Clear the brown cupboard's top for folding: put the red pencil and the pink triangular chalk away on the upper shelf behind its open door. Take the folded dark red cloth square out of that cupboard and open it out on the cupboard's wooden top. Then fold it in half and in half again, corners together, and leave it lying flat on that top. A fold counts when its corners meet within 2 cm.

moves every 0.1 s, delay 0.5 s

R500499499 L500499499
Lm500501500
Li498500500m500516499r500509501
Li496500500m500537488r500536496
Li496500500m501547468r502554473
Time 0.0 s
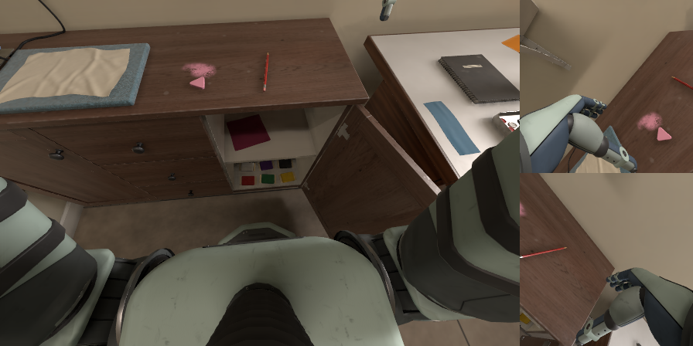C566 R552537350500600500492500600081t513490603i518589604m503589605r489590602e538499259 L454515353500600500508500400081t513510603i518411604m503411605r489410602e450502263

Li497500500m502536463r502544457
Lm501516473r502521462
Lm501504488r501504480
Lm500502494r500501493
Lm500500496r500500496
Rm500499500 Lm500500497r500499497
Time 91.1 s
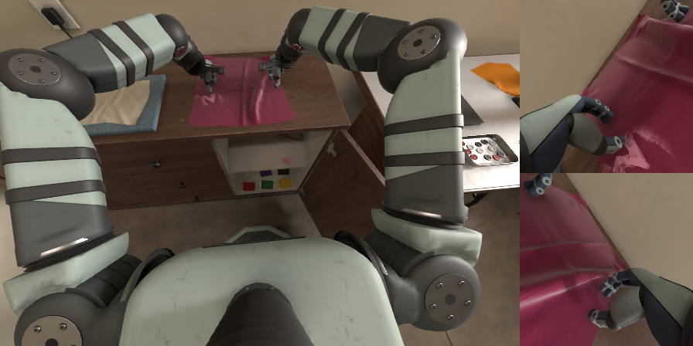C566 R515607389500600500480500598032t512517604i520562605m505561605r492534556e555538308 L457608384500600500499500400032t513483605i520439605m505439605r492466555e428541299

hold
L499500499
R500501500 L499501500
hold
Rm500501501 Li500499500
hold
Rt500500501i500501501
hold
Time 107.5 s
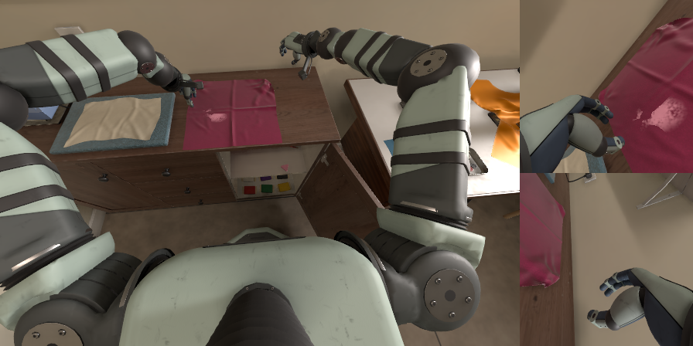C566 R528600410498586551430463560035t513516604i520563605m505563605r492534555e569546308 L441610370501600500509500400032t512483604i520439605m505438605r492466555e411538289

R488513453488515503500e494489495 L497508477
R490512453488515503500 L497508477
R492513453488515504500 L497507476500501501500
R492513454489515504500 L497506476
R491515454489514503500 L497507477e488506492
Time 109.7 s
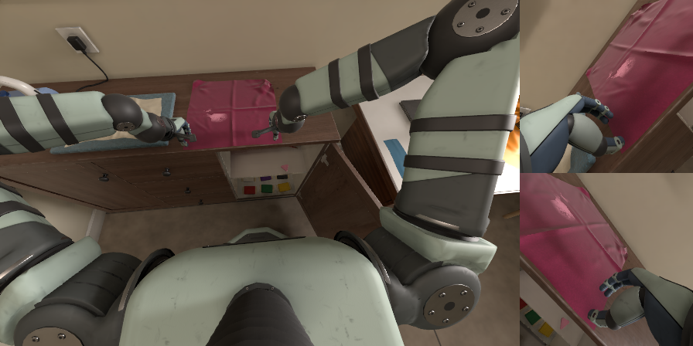C566 R513624345500600500492500600033t513516604i520562605m505562605r492534555e560527302 L436624340500600500508500400032t512483604i520439605m505438605r492466555e393541277

R502506502 L501505502
R502509502500500501500 L500508502499500500500
R502510502 L500510501
R501509501 L500508500
R501505500 L501505500
R500502499
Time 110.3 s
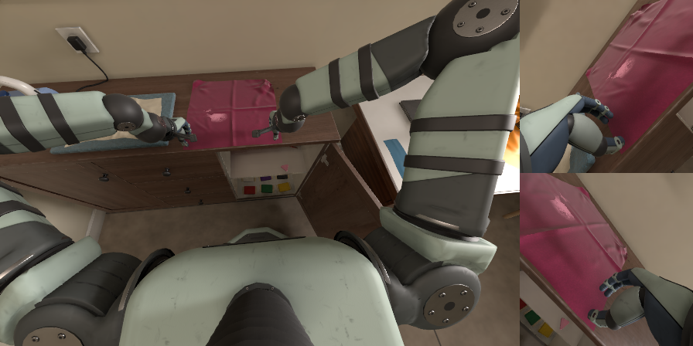C566 R513624346500600500492500600033t513516604i520562605m505562605r492534555e560528302 L436625340500600500508500400032t512483604i520439605m505438605r492466555e394541278

hold
hold
hold
R501501499 L500501499
R501502499t500501500m500499500
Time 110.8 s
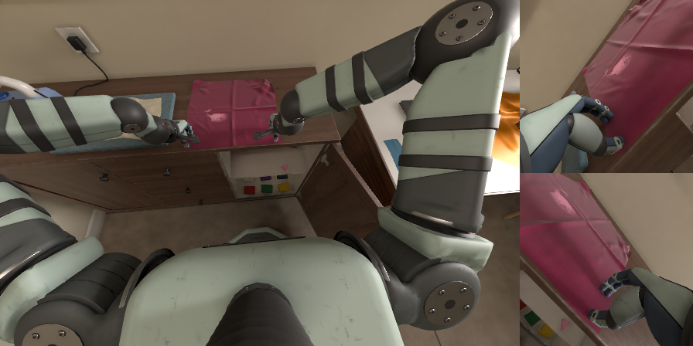C566 R514628347500600500492500600033t513516604i520562605m505562605r492534555e560531304 L436629341500600499508499400032t512483604i520439605m505439605r492466555e394543279

hold
L501502499
Lm501499500
Li500499501m501499501
Lt501499500
Ri500499500
Rt500502500i500498500m500498500 L500502499t501498500i500501500m500501500
Rt500503500 Lt500497500i500502500m500502500
Rt501511498i500496499m500495499r500500499 Lt501490498i500506499m499505499r500500498
Rt501518496i499492499m500493498r500500497 L500501498t501484496i499509498m499508498
R501501499t502519495i499491498m500492497 Lt501483495i499510497m499509497r500500497
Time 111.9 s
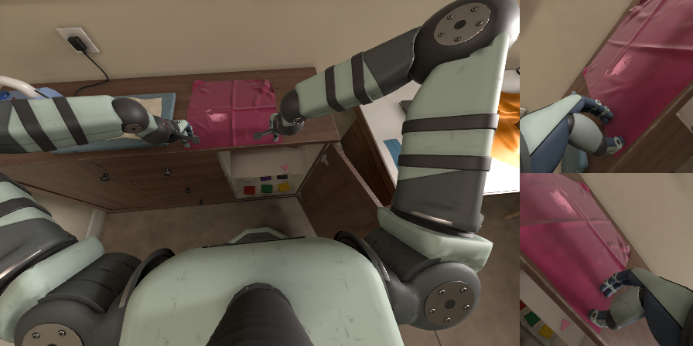C566 R514629347500600501492499600032t513517604i520562605m505561605r492534555e560531304 L436629342500600500508500400031t513483604i520439606m506439605r492466555e394543280

Rt501513496i499492498m500493498 L500501498t501488496i499508498m500507498
R501501498t501507498i500494499m500495499r500500498 Lt500496500i500503500m500503500r500500498
Rt500504500m500496500r500500498 L501500499t499512505i501494503m501496503r500500503
R500501499t500503500i500497500m500497500r500500498 Lt499512504i501493502
Ri500497500m500497500r500500498 L501501499t499509503i501496502m500497502
Rt498489505i501505503m500504503r500500505 Lt499502501m500500501
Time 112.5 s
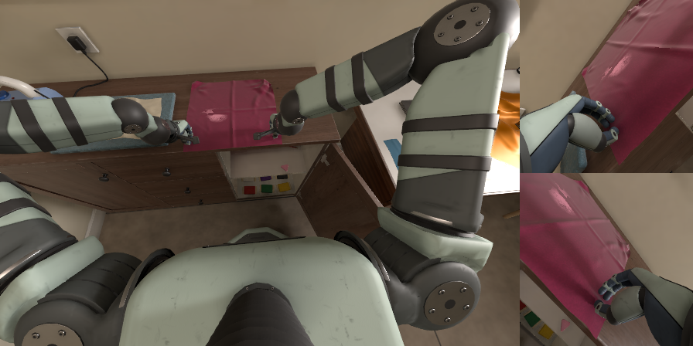C566 R514629347500600500492500600006t514534601i519553604m505553603r492534552e560531304 L436629341500600499508499400005t514466601i519449603m505448603r492466553e394543279

R501502499t499489504i501506502 Lt499501501i501497501m500499501
Rt499496502i500503501m500502501r500500504 Lt500494499i500501500m500503499r500500499
Rt499493502i501503502m500502502r500500502 Lt501487496i500505499m500506498r500500497
Rt499496502m500501502 Lt502483494i499507498m500508497
R501502500i501501501m500501501 Li499507498m500507498
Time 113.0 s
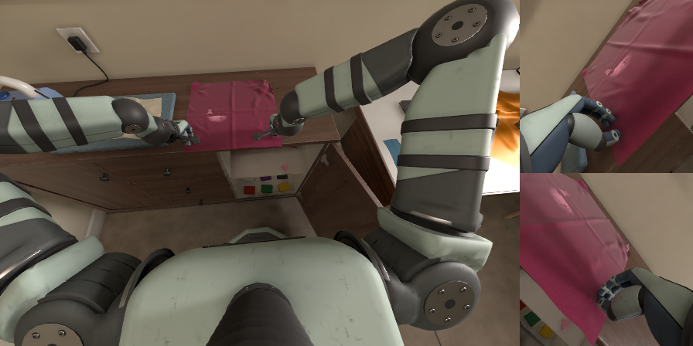C566 R514629347500600501492499600000t514539600i519548603m505547603r492534550e559531304 L436629342500600500508500400012t513473604i519448605m505447605r492466555e394543280

R501502499t500505499i500501500m500498499r500500499 Lr500500498
Rt501511496i499497499m500495498r500500497 L500501499500500500500r500500498
R501502499t502515494i499495498m500493497 Lt500493497i499506498m499504498r500500498
R501501499t501513495i499494498 L500502499r500500498
Rm500496498r500500498 Lt500492497r500500498
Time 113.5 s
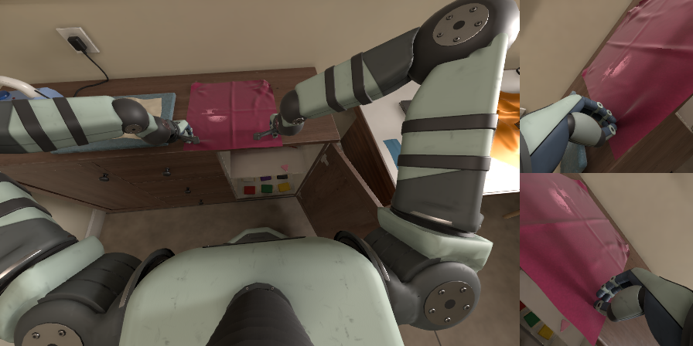C566 R514629347499600501492499600003t513532604i519548605m505549605r492534556e559531304 L436629342500600500508500400000t514461601i519451604m505453603r492466553e394543280

Rt501509496m499496498r500500498 Lm500504498r500499498
R500500499t499493503i501501501m500501502r500500503 L500499499500500500500r500499498
Rt499496503i501499501m500499502 Lm500504499
Ri501498501m501498502 Lr500499499
R501500499t500501501i500497501m500496501 Lt501493497i500506498m500504499r500499499
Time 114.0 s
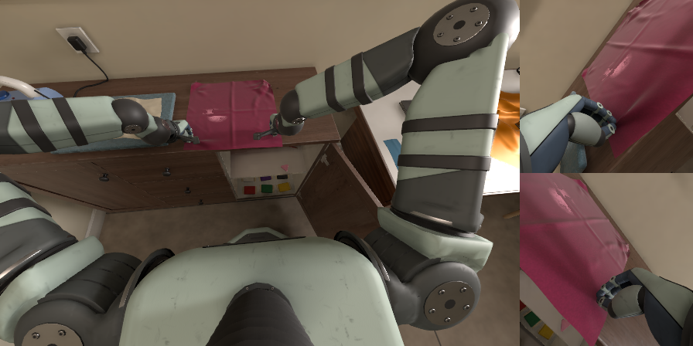C566 R514629347499600501492499600000t513541601i519547604m505545603r492534553e559531304 L436629342500600500508500400000t513461601i519452604m505454603r492466550e394543280

Rt500504500i500496500m500495500 L501500499r500499499
Ri500495500m500495500 Lr500499499
Ri500494498m500495499 Lm500504498
Rm500498499
Rt500510496i498496498m499496497r500500499
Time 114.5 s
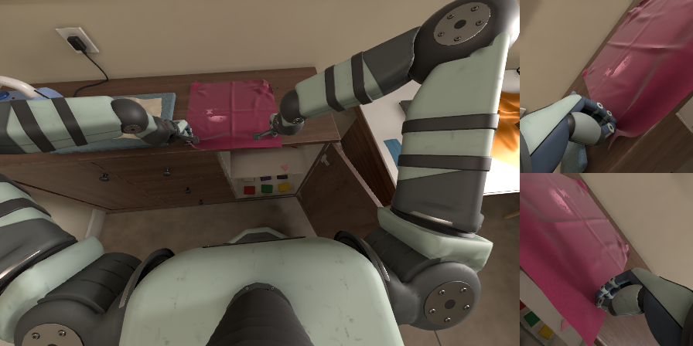C566 R514628347500600501492499600000t513537604i520546605m505544605r492534555e559531304 L436629342500600500508500400000t513459601i519453604m505456603r491465548e394543279

Rt501518493i497492497m499492495r500500498
Rt502522491i496490496m498490495r500500497
hold
Rr500500498
R500501501r500500498
R500501504r500500498
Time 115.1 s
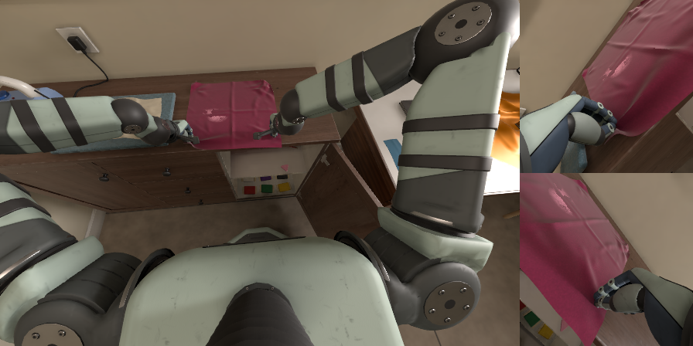C566 R514628347500600500492500600000t513537605i521542605m505540605r492534555e560531304 L436629342500600500508500400000t513459601i520454604m505456603r491464547e394543279

R500501507t501521491r500500498
R500501511r500500498
R500501511r500500498
R500501509r500501498
R500501506
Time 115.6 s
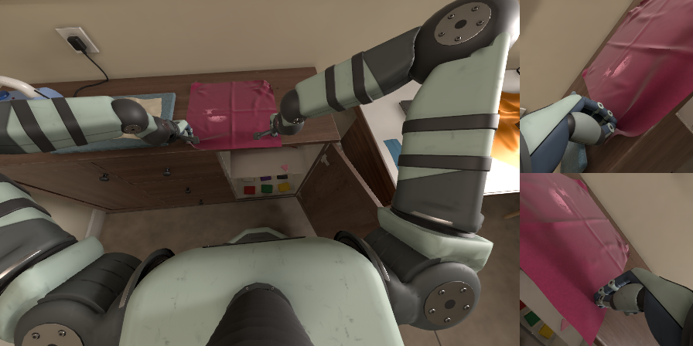C566 R514628347500600500492500600000t514539605i521542605m506538605r492534552e560531304 L436629342500600500508500400000t513459601i520454604m505456603r491464547e394543280

hold
Rr500501499
hold
hold
R501499499r500501499
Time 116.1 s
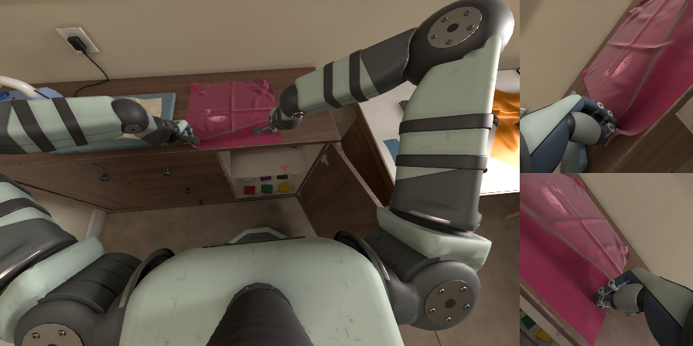C566 R513628352500600500492500600000t514539605i521542605m506538605r492534549e559532305 L436629342500600500508500400000t513459601i520454604m505456603r491464547e394543280

R501496499
R500492498501498500500t501517493i497492497m498493496r500500501
R500489497501494500500t500508496i498496498m499498498r500499504
R501491495501488501500t499500499i499499500m499503500r500497506
R502496495501484501500t499494500i500504501m500506501r500498506
R503499495501482500500t499498500i500503501m500504501r500499505
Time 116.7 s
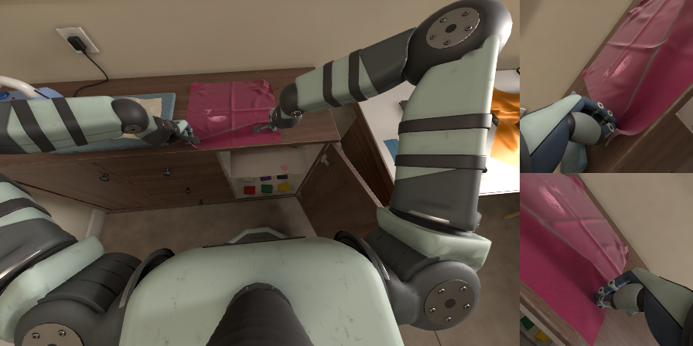C566 R513628353500600500492500600000t514539605i521542605m506538605r492536547e559532305 L436629342500600500508500400000t513459601i520454604m505456603r491464547e394543279

R503500495501481500500t499497500i500503501m500504501
R502500494501480501500i500502500m500503500
R502500494501480501500t499496500i500502499m500504500r500500501
R503500495501481500500t500498500i500503500
R502499495501481500500t500495500i500505500m500505500
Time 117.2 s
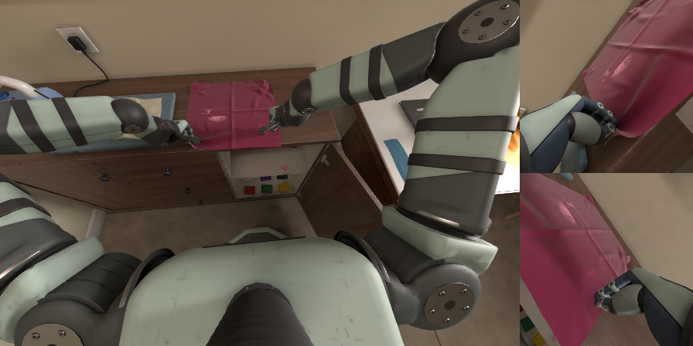C566 R513625351499600502474498596000t513536604i520543606m505541605r492533553e565530303 L436629342500600500508500400000t513459601i520454604m505456603r491464547e394543279

R502499495501483500500t500493500i500507500m500508500
R501499496500487501500t500490500i500510499m500510500
R501500497500492500500t500489500i500511500m500511501
R501500498500497500500t500490500i500510500m500510500
Rt500493500
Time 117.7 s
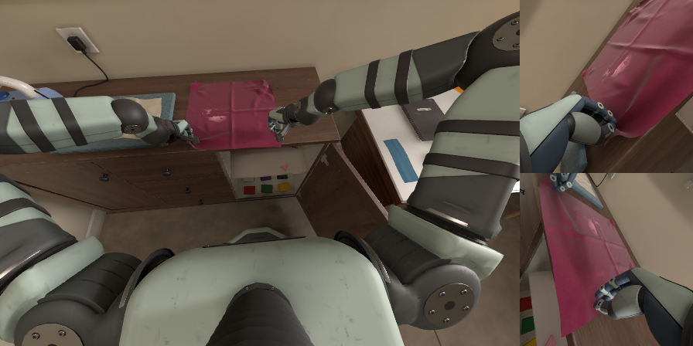C566 R514625349498600503442496582001t513533605i520547606m505546605r492534555e576532300 L436629341500600500508500400000t513459601i520454604m505456603r491464547e394543279

Lt501492497
hold
R500500499500499500500
R497501497500496500500 Lt501492496i498506498m499504498
R495502494500492500500e501506503
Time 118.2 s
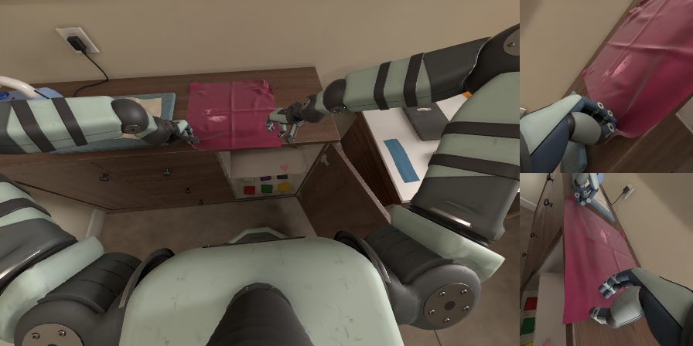C566 R515625347497600503430496571028t513519605i520560606m505560605r492534555e580533299 L436629341500600500508500400000t513459601i520454604m505456603r491464547e394543279

R493504490500489500500e501506503
R493505490500488500500e499507504
R495506493499492500500
R497505497
hold
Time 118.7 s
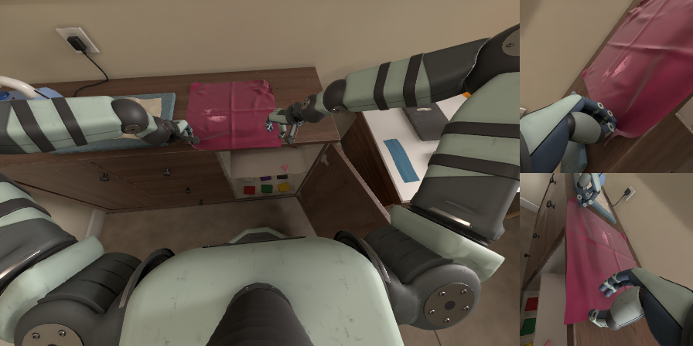C566 R514626347497600503427496568033t512517605i520562605m505562605r492534555e580534299 L436629342500600500508500400000t513459601i520454604m505456603r491464547e394543279

hold
hold
R501501499
R501502499
hold
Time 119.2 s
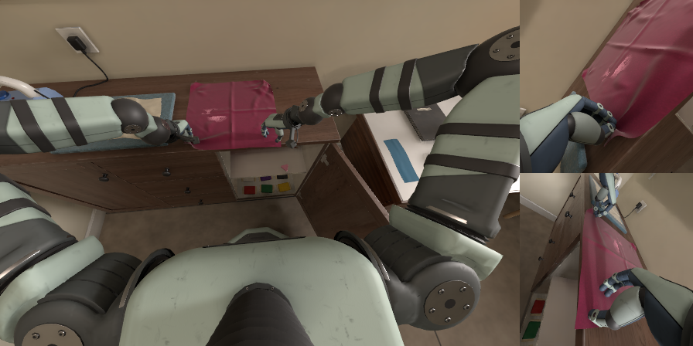C566 R511628344497600502419496558033t512517605i520562605m505562605r492534555e580536301 L436629341500600500508500400000t513459601i519454604m504456603r491464547e394543279

R500503499
hold
R501503499
Rt501500500
hold
Rt501501500i500499500
Rt501503500i500497500m500497500
Rt501505500m500498500
Rt501512498i499495499m500495499r500500498
R500503499501500500500t502519496i499492498m500493498
Rt501515496r500500497
R500501499t501513496i499493498m500493498
R501501499t500506498i500495499r500500498
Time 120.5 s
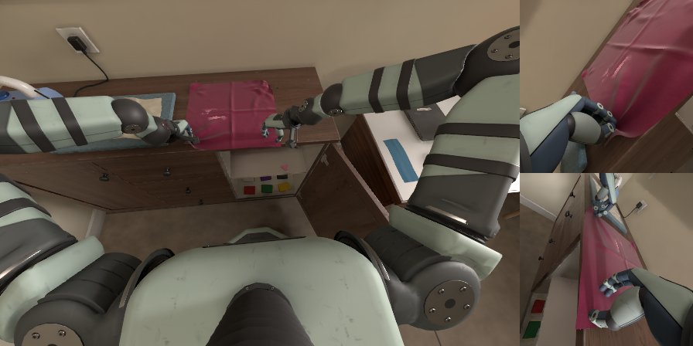C566 R511628344497600502419497558032t512517604i520561605m505562605r492534555e580536301 L436629342500600500508500400000t513459601i519454604m504457603r491464547e394543280

R501501499500500500500t500501500i500497500m500498500r500500498
R501502499t500496502i500500501m500500501r500500498
Rt499494503r500500498
R501503499t499494502m500501501r500500498
Rt499495502i501502501r500501499
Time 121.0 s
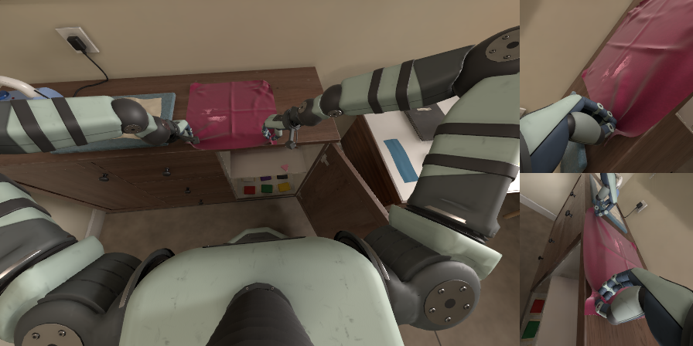C566 R511629344497600502419496558006t514534600i519552603m505553603r492534553e580537301 L436629342500600500508500400000t513459601i519454604m504457603r491464547e394543279

Rm500501501r500501500
Rt499493503i501505502m500503502r500500505
Rt499495503i501502502m500499502r500499506
Rt500498501i500502501m500500501
Rt501506498i499496499m500495498r500501500
R502504498t501511496i499493498m500493497r500500497
R502503498t501513495i499493498m500493497
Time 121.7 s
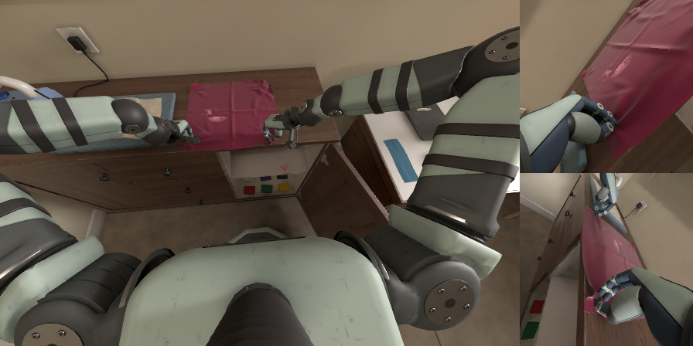C566 R511629344497600502419496558006t513533602i519550604m505552604r492534550e580537301 L436629342500600500508500400000t513457600i519454604m504457602r491464547e394543280

Rr500500498
Ri499495498m500496499r500500498
Ri499494498r500500498
Rt501509496r500500498
Rr500500498
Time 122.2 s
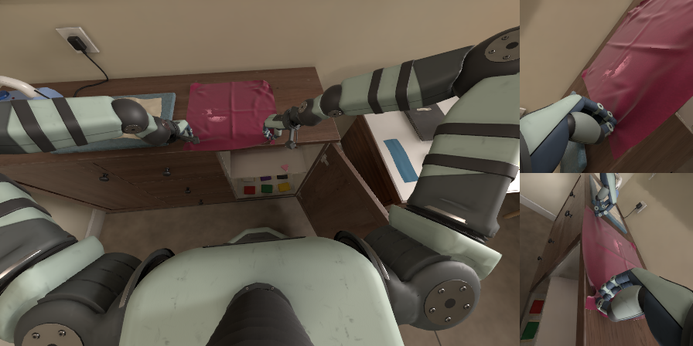C566 R511629344497600503419496558000t514537601i519548604m505547603r492534553e580537301 L436629342500600500508500400000t513457600i519454604m504457602r491464547e394543280

Rm499496498r500501498
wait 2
Rr500501499 L501498500t501497499i499504499m500502500r500500501
L501495500t501503502i500502500m500499501r500501504
L501492499500502500500t500513504i501496501m501492503r500502506
Rr499501499 L500490498501505500500t500516504i501494501m501490503r500501506
L500492498501510500500t499514503i500496500m501493502r500501505
L500496498501514500500t499508501i500497500m500496500
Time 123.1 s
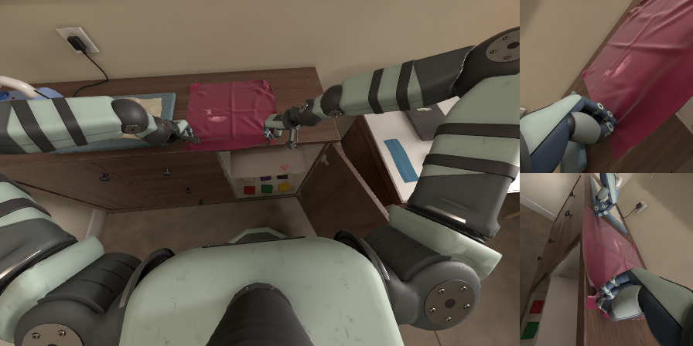C566 R511629344497600502419496558000t513538601i519548604m505546603r492535548e580537301 L436629342500600500508500400000t513457600i519454604m504457602r491464547e394543280

R501503499 L499499498500517500500m500498500r500501502
L499499498500518500500t500503500i500497500m500498500
L500499498501519500500t500503500i500497500m500497500
L501500499501519500500t500503500i500497500m500497500
L500500499501518499500t500503500i500497500m500497500
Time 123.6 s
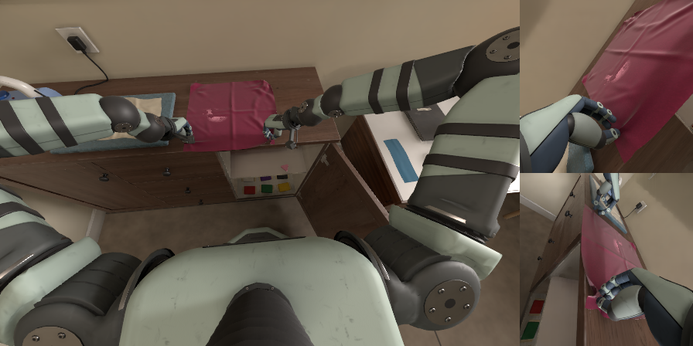C566 R511629344497600502419496558000t513538601i519548604m504546603r491536547e580537301 L436625341500600501498501400010t513472604i520449605m505449605r492466554e392542277

L500500498501518499500t500503500i500497500m500497500
L500500497501518500500t500503500i500497500m500497500
L500500497501519500500t500506500i500494500m500494500
L500499498500516500500t500506500m500494500
L500499498500512500500i500496500
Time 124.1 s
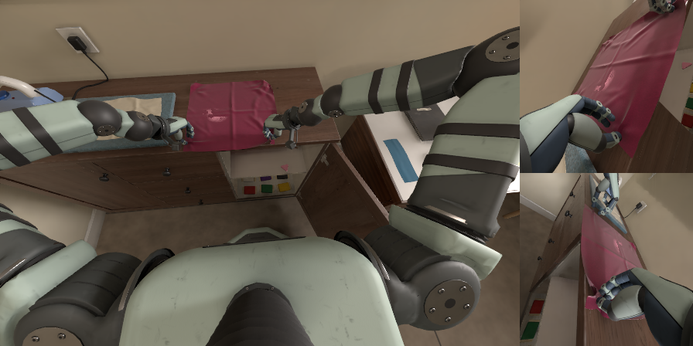C566 R511629344497600502419496558000t513538601i519548604m504546603r491536547e580537301 L436625341501600502465502406018t512476604i520445605m505445605r492466555e386546270

L500499499500507500500
hold
L501500499
hold
hold
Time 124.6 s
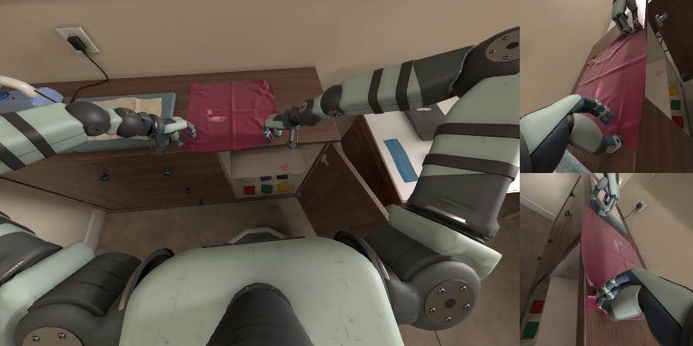C566 R511629344497600502419496558000t513538601i519547604m504546603r491536547e580537301 L436625340502600502438503421031t512482604i520439605m505438605r492466555e383548267

L501500499
L502502498
L503504497
L504506497
L504506497e499507502
L502505498e499506502
L501503499501500500500
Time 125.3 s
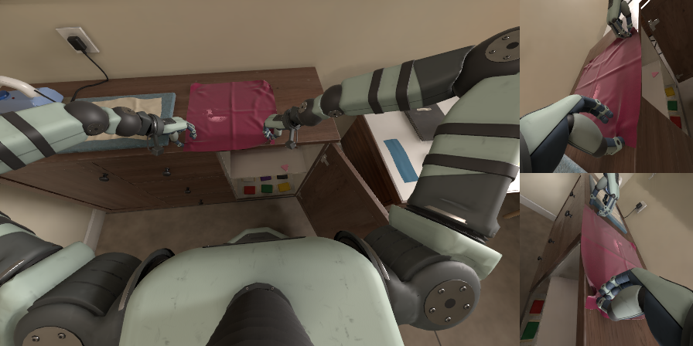C566 R511629344497600502419496558000t513538601i519548604m504546603r491536547e580537301 L436626340502600502435503424034t512484604i520438605m505437605r492466555e383548267

hold
hold
hold
Lt501500500
hold
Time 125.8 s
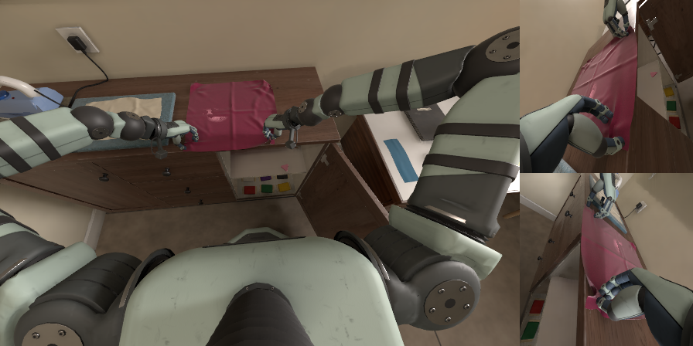C566 R511629344497600502419496558000t513538601i519548604m504546603r491536547e580537301 L437629339502600502435503424034t512484604i520438605m505437605r492466555e383551268

L500502500t501500501
hold
L500503499
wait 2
Lt500497500i500502500m500502500
L501503500t500496499i500501500m500501500
L502503501t500491498i500503499m500504499r500500499
L503502502t501484497i499506499m500506498r500500497
L503502502t502481495i499508498m500508497
L503501502i499507499m500507498
L502501502t501490497i500506499m500506499r500500498
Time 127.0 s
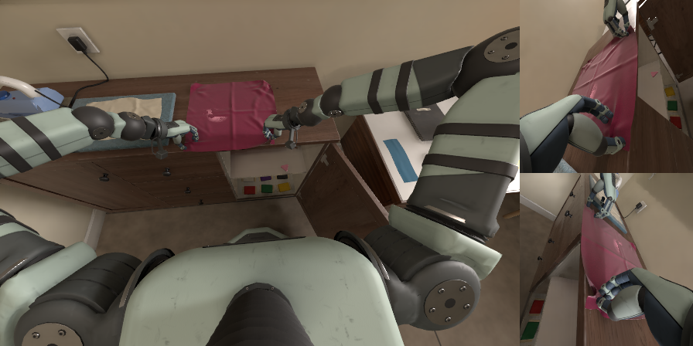C566 R511629344497600503419496558000t513538601i519548604m504546603r491536547e580537302 L437628339502600503435504424033t513484605i520438605m505438605r492466555e383551268

L502501501i500504500r500500498
L503502501i500504500m500504500r500500498
L503503502t500497500i500504500m500503500r500500498
Lt500496499i500504499m500504499r500500498
L502503501t500495499m500504499r500499498
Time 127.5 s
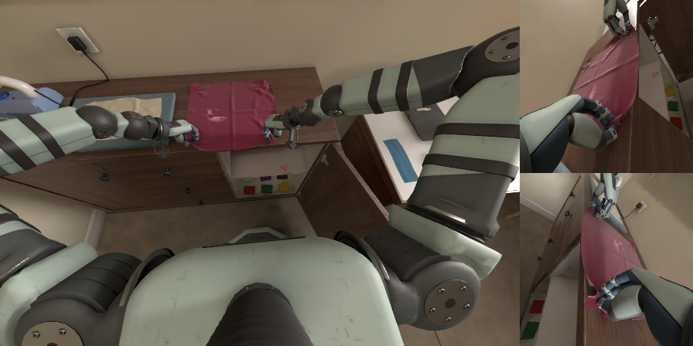C566 R511629344497600502419496558000t513538601i519547604m504546603r491536547e580537301 L438629340502600503435504424005t514465600i519447603m505447602r492466552e384551269

L502503501t500494498i499504499m500505499r500499498
L502503501
Lt500493498r500499499
hold
L500503499i500505499m499504498r500499499
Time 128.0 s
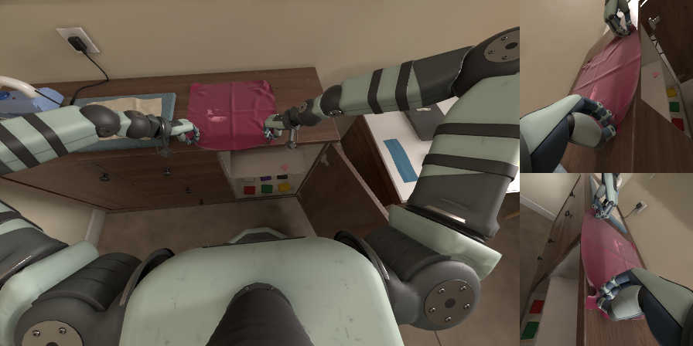C566 R511629344497600503419496558000t513538601i519548604m504546603r491536547e580537302 L439629342503600503435504424000t514462600i519452603m505451603r492466549e385551271

Lt500492497m499505498r500499499
R502502499 L500502499
R502500499499500499500 L501500498499500501500i499506498
R502496499 L502497497498500501500t500491497m500505498
R501491499499500498500 L503491496497500501500
R502484498499500498500 L505483494498500502500
R502478495499501498500 L507476491499499502500t500491496i499508498m500505498
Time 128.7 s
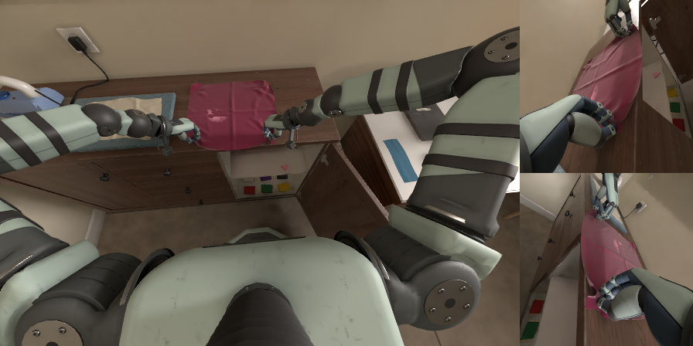C566 R511629344497600503419496558000t513538601i519548604m504546603r491536547e580537302 L440629343503600503435504424000t514462601i519452604m505452603r492464547e385550272

R504472492499502499500 L507470488499499501500
R506467490499503499500 L507464487499498500500
R507464489500503500500 L508461486499498500500t500490496m500506498
R506462488500503500500 L508462484499498501500i498508497
R506461488500502500500 L508462484500498501500
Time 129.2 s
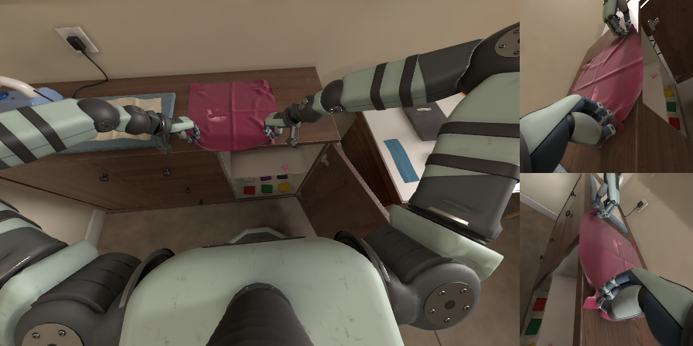C566 R512626344499600501418499558000t513538601i519548604m504546603r491536547e580534299 L441626340501600500435501424000t514462602i520451604m505453603r492464547e386547271

R506462487500502500500 L507461485500498500500t500489495e501487487
R507462486 L506460487i499509497e502488488
R507460485 L507458488e504486490
R507461486 L508459488
R508462486e509491478 L507460487m499506497
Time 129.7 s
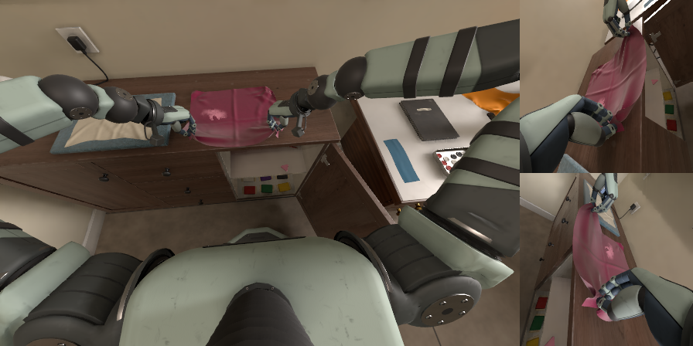C566 R514609339500600500421500562000t513538601i519548604m504546603r491536547e583523290 L444608334500600499438499422000t514462602i520452605m505454604r492464547e386539265

R508463487e511497481 L506461488
R508463489e513502487 L507460489
R508464491e513506492 L508461490m500506497
R508465492e510506496 L506464493
R508467493e507505498 L505467494e508491499
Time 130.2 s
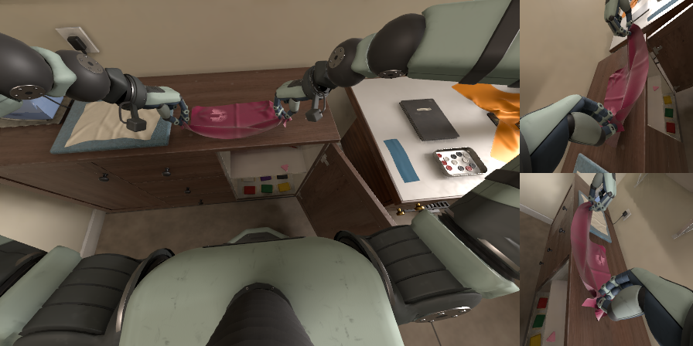C566 R517588332500600500423500563000t513538601i519548604m504546603r491536547e589515276 L448587328500600499439499421000t515462602i520452605m505454604r492464547e387531258

R507466494e504503500 L505467495e508491501
R505469495e501502502 L505469495e509491502
R504472496e498500503 L505472495e508492503
R503479497e497499503 L504479495e507495503
R501485497e497499503 L503486497
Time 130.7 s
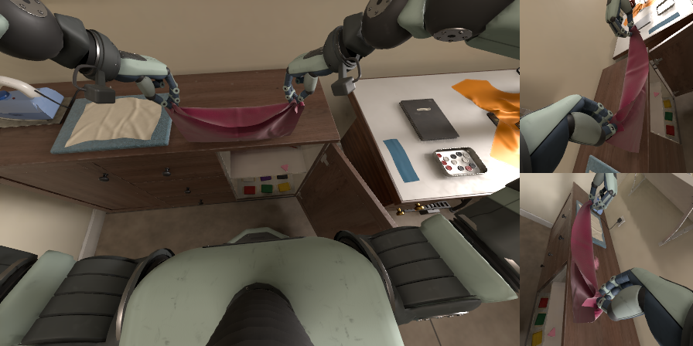C566 R521570327500600500422500563000t513538601i519548604m504546603r491536547e595516268 L451567323500600499439499421000t515462602i520452605m505454604r492464547e390524253

R500492497e497499502 L502492498
Re498499502 L501496498
hold
hold
hold
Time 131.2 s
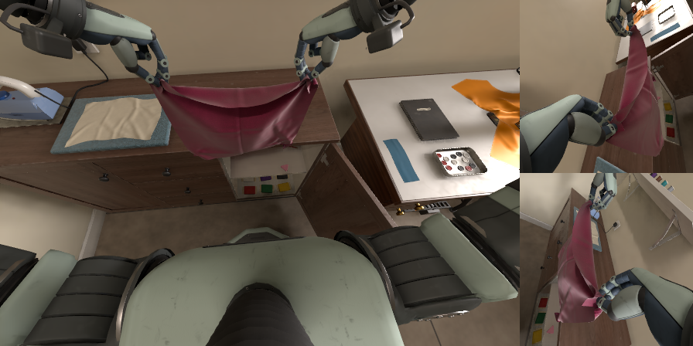C566 R524555325500600500423500563000t513538601i519548604m504546603r491536547e596517269 L453553320500600499439499421000t515462602i520452605m505454604r492464547e394520253

hold
hold
L499500499
hold
hold
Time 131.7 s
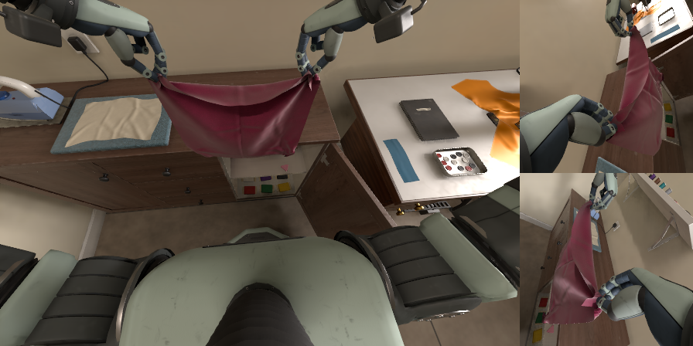C566 R524553325500600500422500563000t513538601i519548604m504546603r491536547e596517269 L454550320500600499439499421000t515462602i520452605m505454604r492464547e395519253

hold
hold
hold
hold
hold
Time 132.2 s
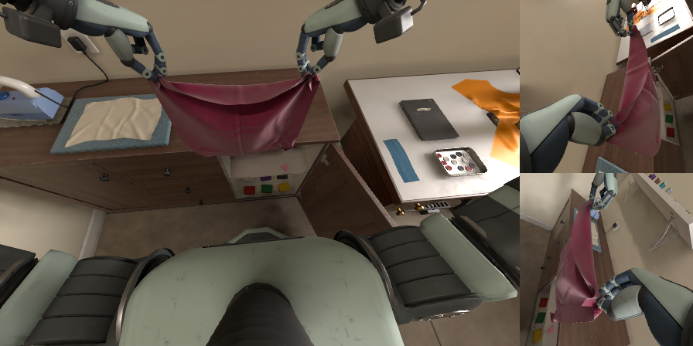C566 R524553325500600500422500563000t513538601i519548604m504546603r491536547e596517269 L453551320500600499439499421000t515462602i520452605m505454604r492464547e395519253

hold
hold
hold
hold
hold
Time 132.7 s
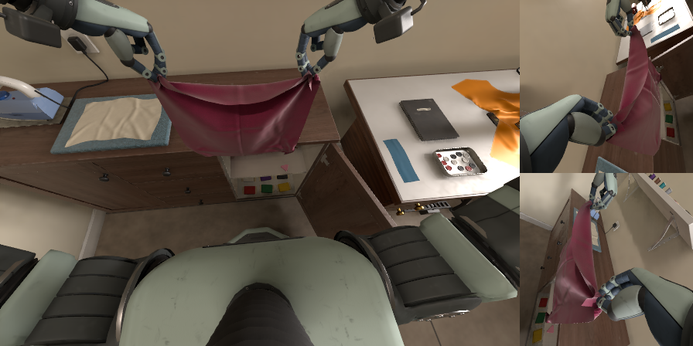C566 R524553325500600500422500563000t513538601i519548604m504546603r491536547e596517269 L453551320500600499439499421000t515462602i520452605m505454604r492464547e395519253

hold
hold
hold
hold
hold
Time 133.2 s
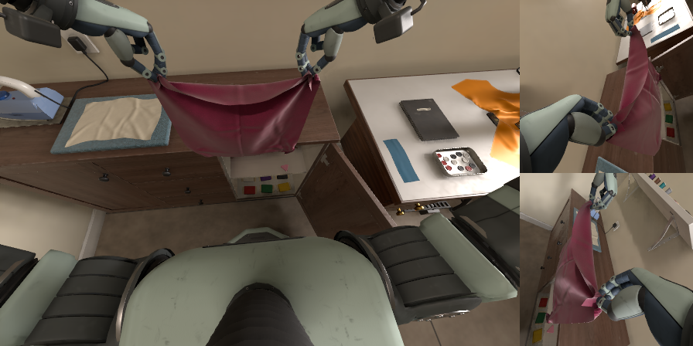C566 R524553325500600500422500563000t513538601i519548604m504546603r491536547e596517269 L453551320500600499439499421000t515462602i520452605m505454604r492464547e395519253

hold
R500503500 L500503500
R500508502 L500507501
R499516504 L500516503
R499522507 L500523505501500500500
R499528509 L499528508
R499531511 L499531510
